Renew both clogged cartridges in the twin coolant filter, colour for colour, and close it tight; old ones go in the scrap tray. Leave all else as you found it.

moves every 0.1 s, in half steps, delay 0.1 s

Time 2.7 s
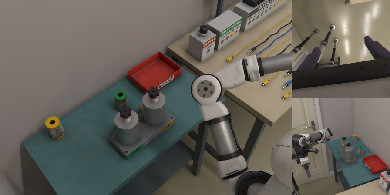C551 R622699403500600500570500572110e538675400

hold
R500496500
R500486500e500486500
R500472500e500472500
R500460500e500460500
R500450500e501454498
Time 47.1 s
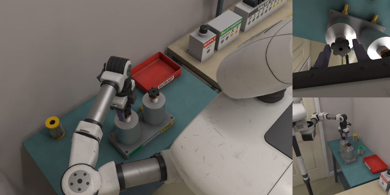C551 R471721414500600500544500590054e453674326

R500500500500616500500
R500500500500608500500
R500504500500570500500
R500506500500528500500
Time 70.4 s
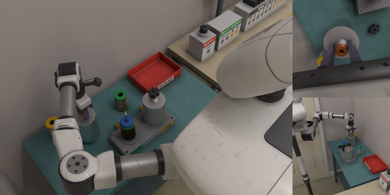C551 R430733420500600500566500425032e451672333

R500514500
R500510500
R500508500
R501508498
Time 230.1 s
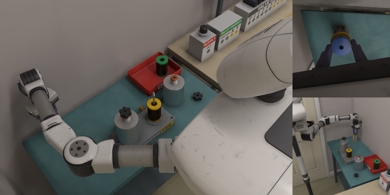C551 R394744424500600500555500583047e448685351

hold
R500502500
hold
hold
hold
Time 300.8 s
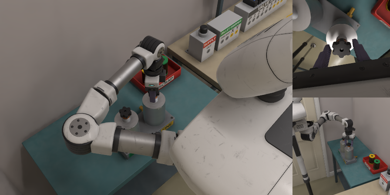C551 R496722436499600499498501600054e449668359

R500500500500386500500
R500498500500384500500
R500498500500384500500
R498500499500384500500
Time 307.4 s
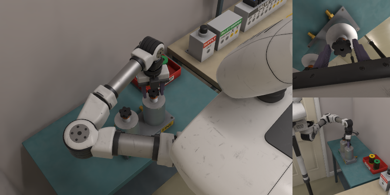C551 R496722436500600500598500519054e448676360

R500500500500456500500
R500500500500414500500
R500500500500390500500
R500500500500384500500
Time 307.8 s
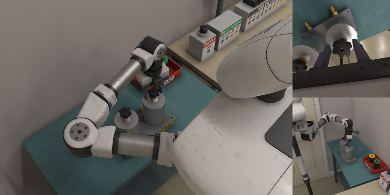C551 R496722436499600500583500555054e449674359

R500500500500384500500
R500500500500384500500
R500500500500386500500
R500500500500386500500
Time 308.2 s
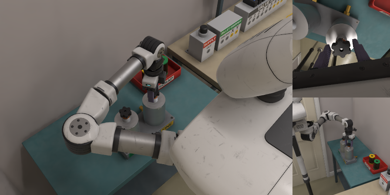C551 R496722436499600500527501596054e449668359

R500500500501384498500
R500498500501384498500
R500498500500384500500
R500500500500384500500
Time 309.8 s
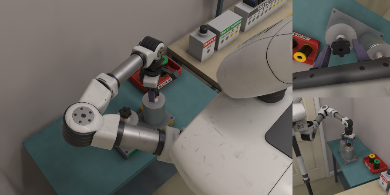C551 R496722436501600501490501400054e453655357

R500500500500384500500e498504499
R500500500500392500500
R500500500499430502500
R500498500500472500500
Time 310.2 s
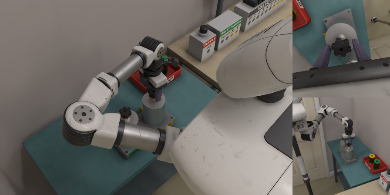C551 R496722436500600501562500422054e453653357

R500500500
R500500500500500500500
R500500500
hold
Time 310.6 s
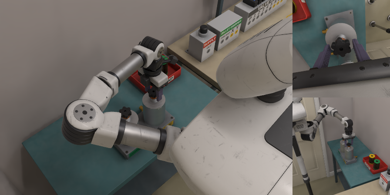C551 R496722436500600500566500425054e454651357

hold
R500500500500500500460
R500500500500500500460
R500500500500500500460
R500500500500500500460
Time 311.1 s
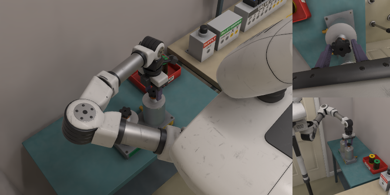C551 R496722435500600500566500425042e454651357

R500500500500500500490
R500500500500500500490
R500500500500526500490
R500500500500570500500e489530501
R500500500500604500500
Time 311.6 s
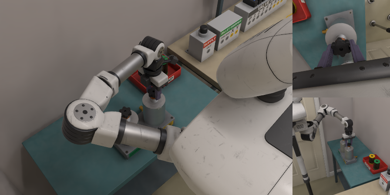C551 R496722435500600500562500421040e454652357

R500500500500618500500
R500500500500620500500
R500500500500620500500
R500500497500620500500e492540504
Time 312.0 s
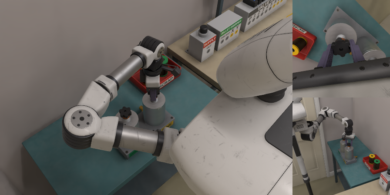C551 R496722436500600500490500401040e451659358

R500500497500620500500
R500500497500620500500
R500500497500620500500
R500500497500620500500
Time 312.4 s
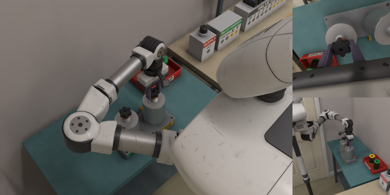C551 R496722436500600500419500441040e450666358

R500500497500620500500
R498500496500620500500e496534502
R498500496500622500500
R498500496500622500500
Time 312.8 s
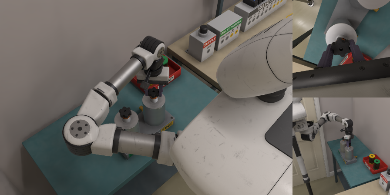C551 R497722436500600500402500520040e449672359

R497500497500620500500
R497500497500620500500
R497500497500620500500e500500497
R497500497500594500500e501482493
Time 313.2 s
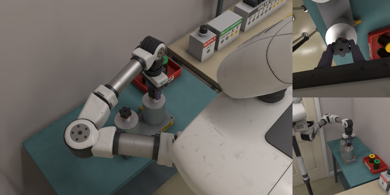C551 R497722436500600500450500587040e448677360

R496500499500550500500
hold
R496500499
hold
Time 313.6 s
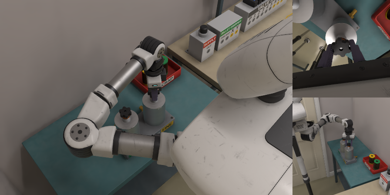C551 R497722436500600500491500600040e449675360

R496500499500500500500
R496500499500512500500
R496500499500524500500
R496500499500530500500
R496500499500530500500
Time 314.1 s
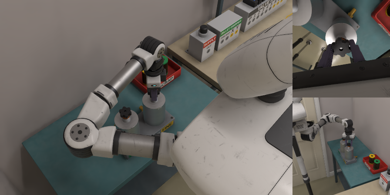C551 R497722436500600500500500600040e449676360

R496500499500530500500
R497500497500532500500
R497500497500532500500
R497500497499530502500
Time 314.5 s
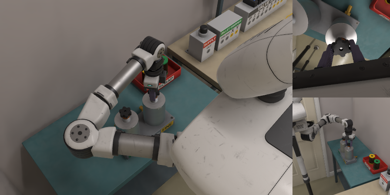C551 R497722436500600500522500598040e448677360

R496500499499520502500
hold
hold
hold
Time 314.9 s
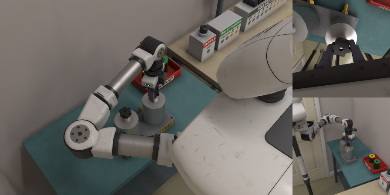C551 R497722436500600500536500593040e448677360

R497500497499514502500
R497500497500528500500
R497500497500536500500
R496500499499536502500
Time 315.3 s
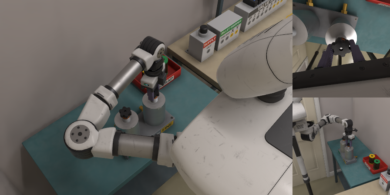C551 R497722436500600500544500590040e448678360

R497500500500536500500e501486498
R497500500500534500500e501472493
R498500499500524500500
hold
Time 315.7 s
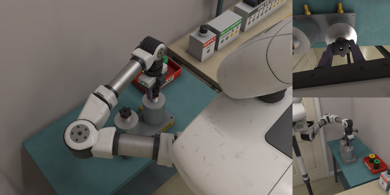C551 R497722436500600500564500577040e448676360

hold
R498500499499516502500
R498500499499530502500
R498500499500536500500
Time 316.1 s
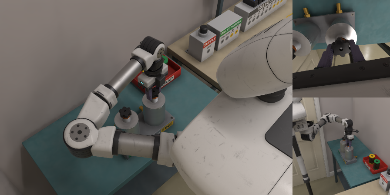C551 R497722436500600500569500573040e448675360

R498500499500538500500
R498500499500538500500
R498500499500536500500
R498500499500526500500
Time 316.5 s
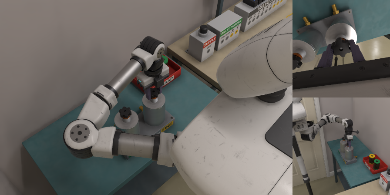C551 R497722436500600500583500556040e448676360

hold
hold
R498500499502552501500
R498500499502586501500
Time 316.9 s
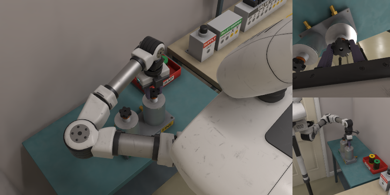C551 R497722436500600500587500549040e448677360

R498500499500574500500
hold
R498500499499516502500
hold
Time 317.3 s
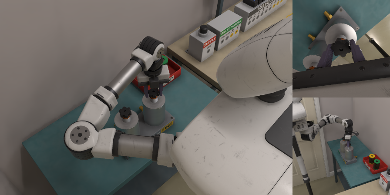C551 R497722436500600500599500513041e448679360

hold
R498500499502502501540
R498500499502498501540
R498500499500496500540
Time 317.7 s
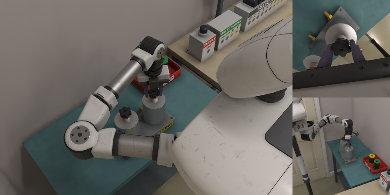C551 R497722436500600501599500514044e448679360

R500500500499500502540
R500500500499500502540
R500500500500500500530
hold
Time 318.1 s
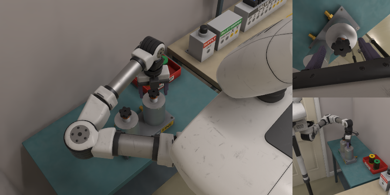C551 R497722435499600500599501515081e448678360

hold
hold
hold
hold
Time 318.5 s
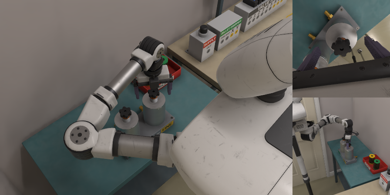C551 R496722435500600500599500515110e448678360

R500494500
R500484500
R500470500e504458498
R500456500e505438491
R501440498500498500500e508436494
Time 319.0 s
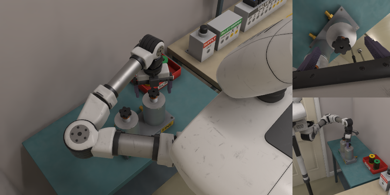C551 R497720435500600500599500515110e448675360

R502428494500494500500
R508420484500480500500
R514420470500468500500
R521430455500462500500
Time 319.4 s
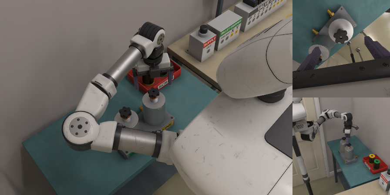C551 R497706434500600500598500521110e450664358

R524444450500462500500
R521456453498462499500
R518466463498462499500
R510476475498462499500
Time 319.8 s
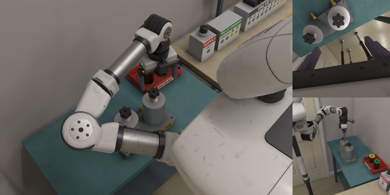C551 R502693425499600501589500546110e453655351

R507486485500464500500
R504494493500476500500
hold
hold
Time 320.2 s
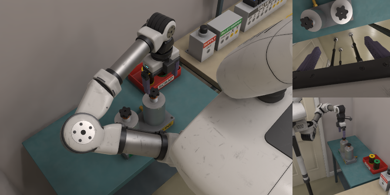C551 R504690421499600500576500565110e455649347

hold
hold
hold
hold
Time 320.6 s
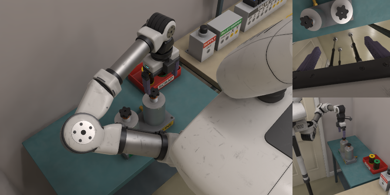C551 R504690421500600500575500566110e455649347

hold
hold
hold
hold
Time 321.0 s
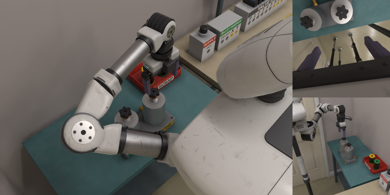C551 R504690421500600500576500566110e455649347

done
